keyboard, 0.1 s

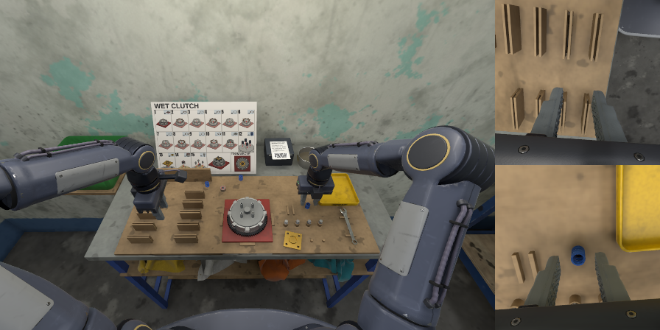R 224 671 465, 0 100 0, 100 0 0, 36. L -251 559 355, 0 100 0, 1 0 -100, 30. Base. Camera 723, 0 72 70, 100 0 0

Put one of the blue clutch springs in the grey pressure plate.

R> f4
